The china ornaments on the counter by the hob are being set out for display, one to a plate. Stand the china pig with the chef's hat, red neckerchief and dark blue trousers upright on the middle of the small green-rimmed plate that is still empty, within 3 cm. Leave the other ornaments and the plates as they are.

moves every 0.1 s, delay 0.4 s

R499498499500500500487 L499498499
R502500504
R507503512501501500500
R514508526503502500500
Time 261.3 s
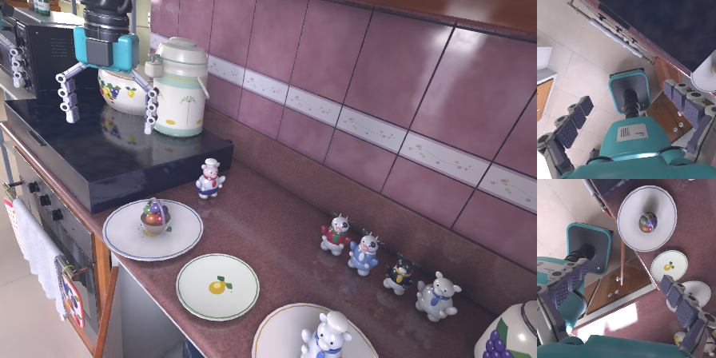C529 R438561386500600500600500510116e386474296 L353566426500600500600500510116e316477330

R522513540504503500500
R527517550506503500500
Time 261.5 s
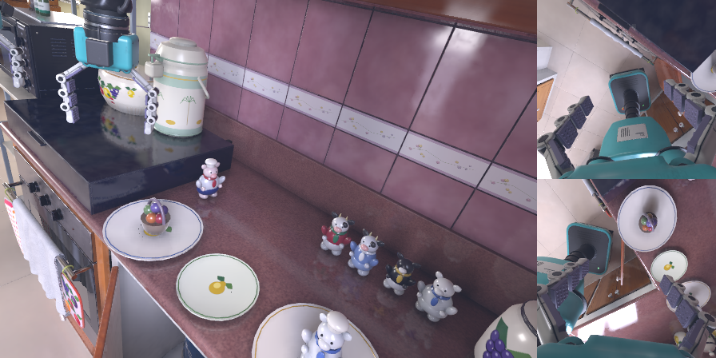C529 R438561386500600500600500510114e386474296 L353566426500600500600500510116e316477330

R531520556507504500500
R531521557508504500500
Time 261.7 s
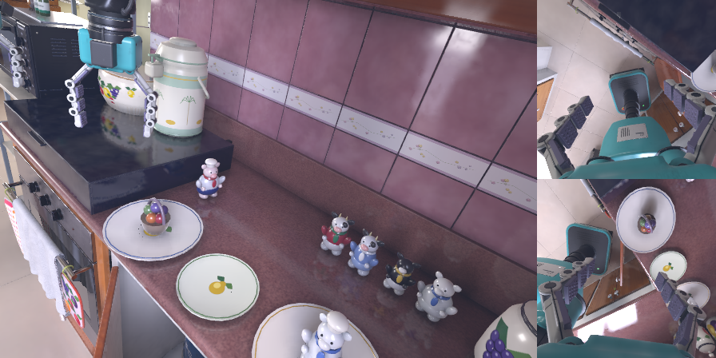C529 R439562389500600500600500509103e387474298 L353566426500600500600500510116e316477330

R531522558509505500500 L499499498
R531522558509505499500
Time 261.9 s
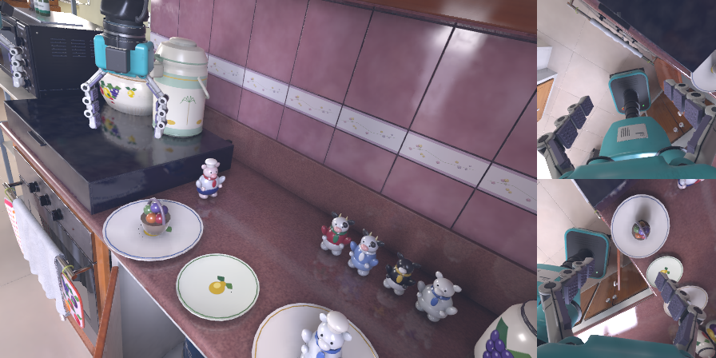C529 R443564396500600503600500507103e390473303 L353566426500600500600500510116e316477330

R531524558509505499500
R530526557509505499500
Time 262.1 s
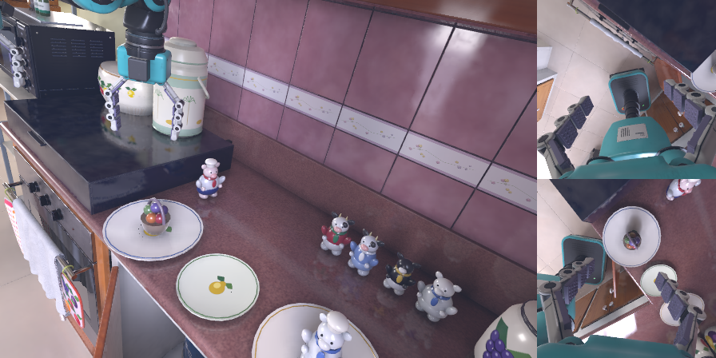C529 R449568405499600506600500505103e395472312 L353566426500600500600500510116e316477330

R530528557509505500500
R529530555509505500500
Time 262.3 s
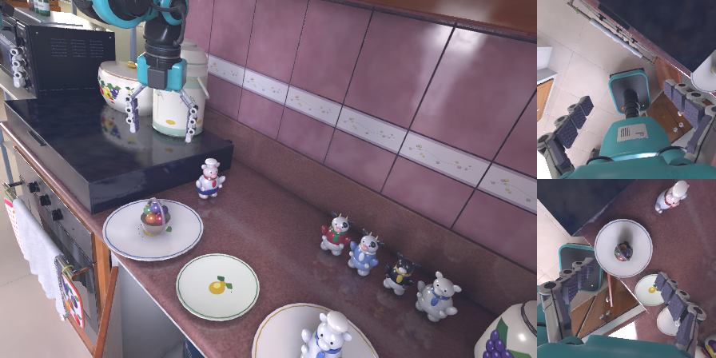C529 R454572415500599511600500502103e401473321 L353566426500600500600500510116e316477330

R527533554508505500500
R523535548507504499500
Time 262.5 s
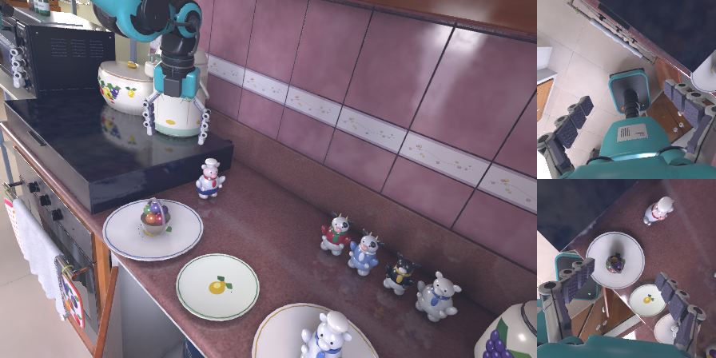C529 R460576425500599515600500500103e406475329 L353566426500600500600500510116e316477329

R518535540
R511531529503501499500
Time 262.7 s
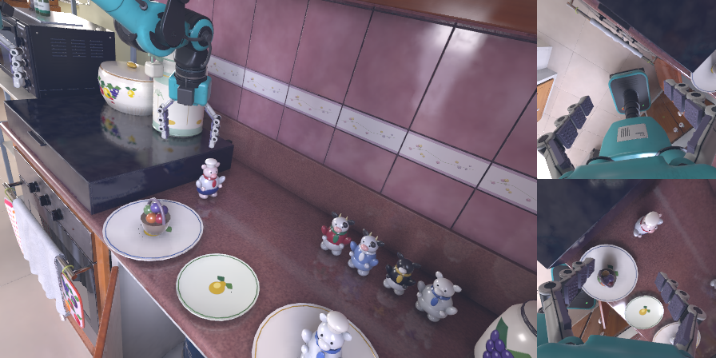C529 R465581434501598520600500497103e411478337 L353566426500600500600500510116e316477329

R506524519
R502515510
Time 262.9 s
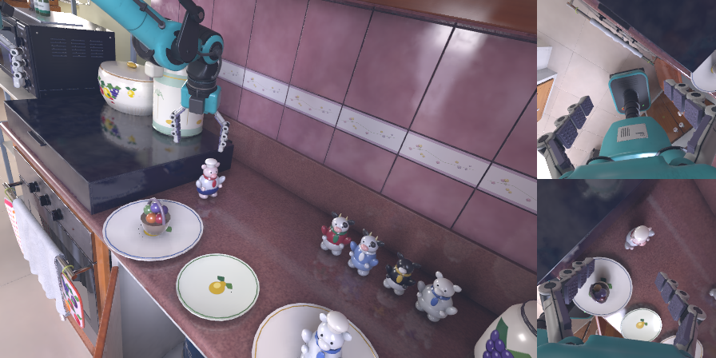C529 R470587443501597524600500494103e416482345 L353566426500600500600500510116e316477329

R501507504501500500500
hold
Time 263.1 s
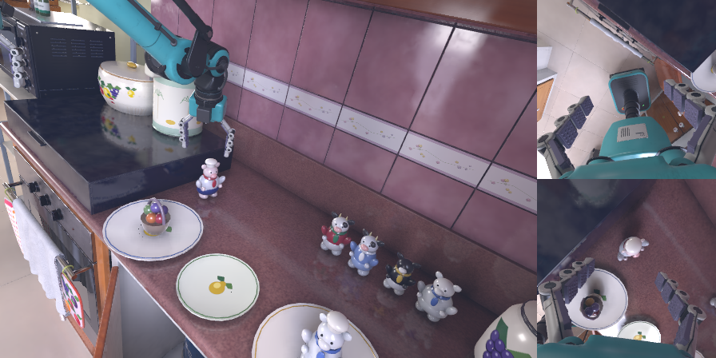C529 R473594450502597526600500493103e421486352 L353566426500600500600500510116e316477329

hold
R499498498
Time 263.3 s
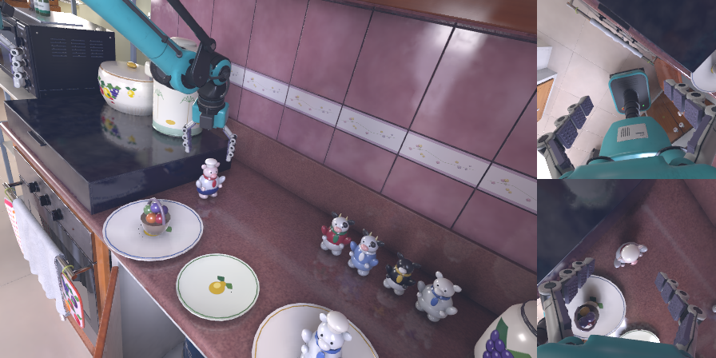C529 R474598453502596527600500492103e423490356 L353566426500600500600500510116e316477329

hold
hold
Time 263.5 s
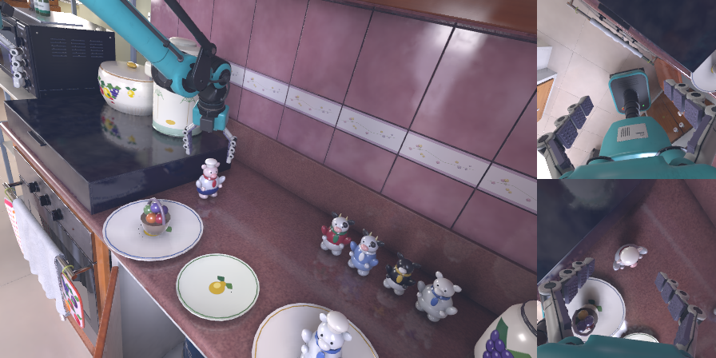C529 R475600454502596527600500492103e424491358 L353566426500600500600500510116e316477329

hold
R499497499
R498496498
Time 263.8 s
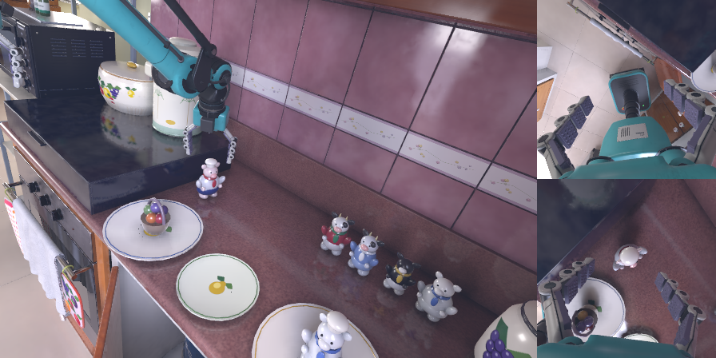C529 R475600454502596527600500492103e424491358 L353566426500600500600500510116e316477329

R498495498
hold
hold
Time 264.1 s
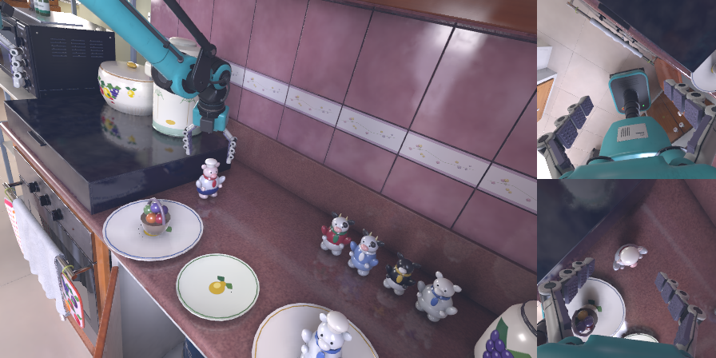C529 R475600454502596527600500492103e424491358 L353566426500600500600500510116e316477329

hold
R499500499
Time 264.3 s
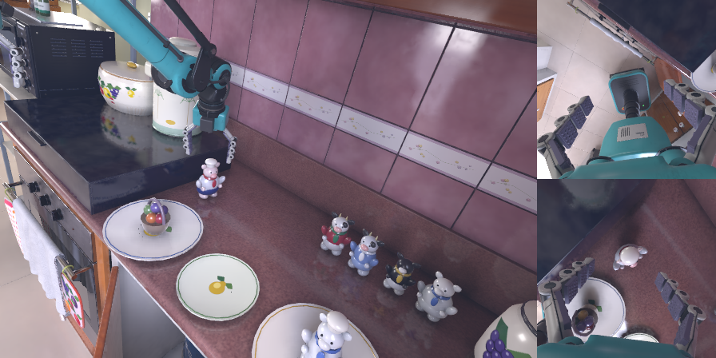C529 R474599454502596527600500492103e424491357 L353566426500600500600500510116e316477329

R500507501
R500516504
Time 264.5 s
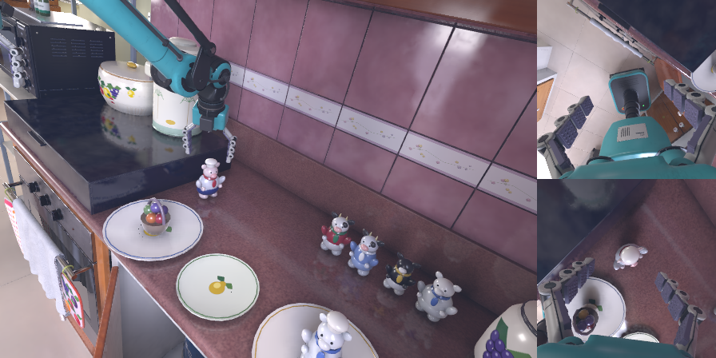C529 R474599453502596527600500492103e424490357 L353566426500600500600500510116e316477329

R501530509
R501542513
R501548514
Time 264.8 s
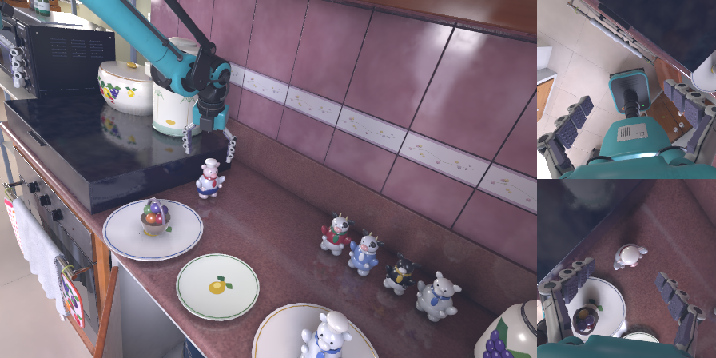C529 R474599454502596527600500492103e424490357 L353566426500600500600500510116e316477329

R500547513
R500541511
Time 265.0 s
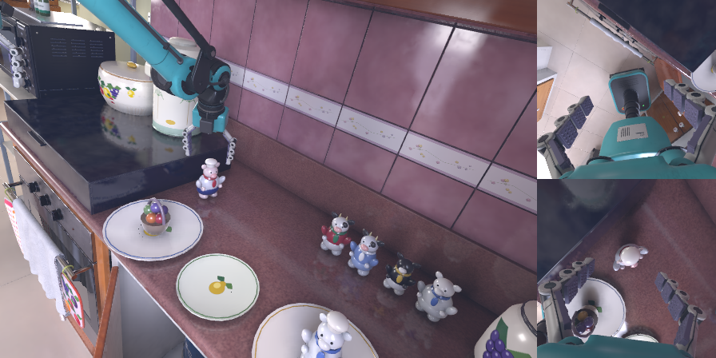C529 R474601454502596527600500492103e424492358 L353566426500600500600500510116e316477329

R499533509
R499524506
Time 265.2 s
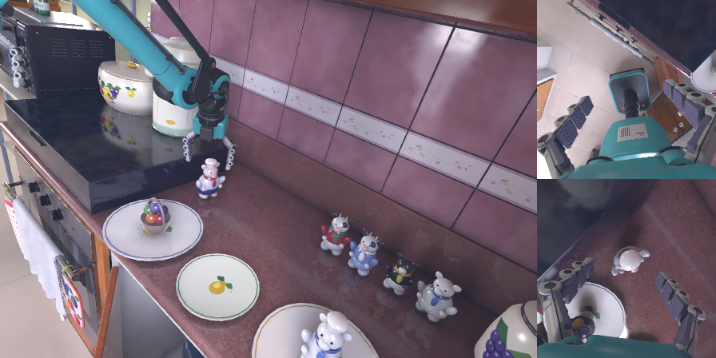C529 R475608456502596527600500492103e426495362 L353566426500600500600500510116e316477329

R499517504500501500500
hold
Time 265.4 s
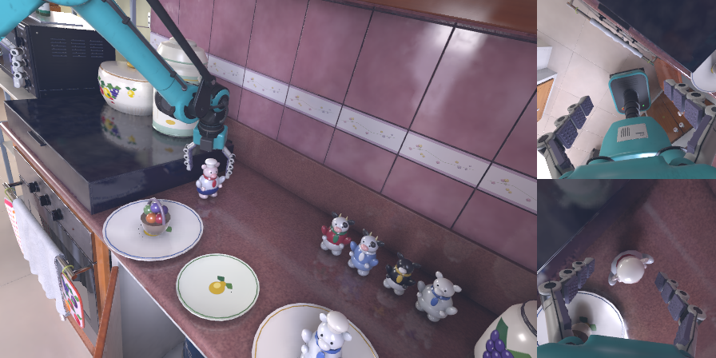C529 R475617459502596527600500493103e429500367 L353566426500600500600500510116e316477329

hold
hold
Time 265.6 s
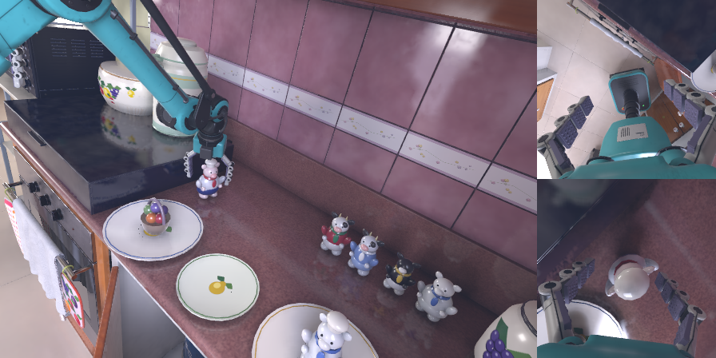C529 R475623461502596527600500492103e430505370 L353566426500600500600500510116e316477329

R499498499
hold
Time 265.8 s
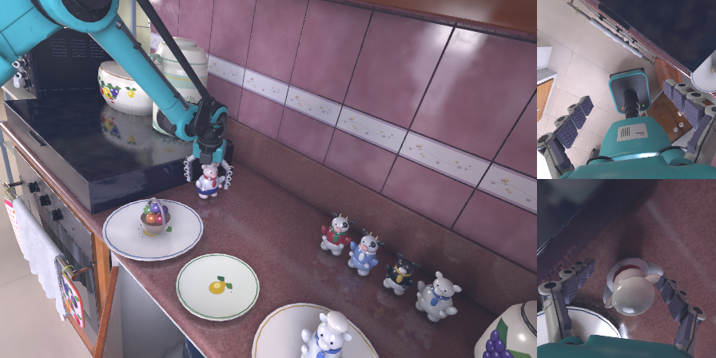C529 R475627462502596527600500492103e431507372 L353566426500600500600500510116e316477329

hold
R499498499501500500460
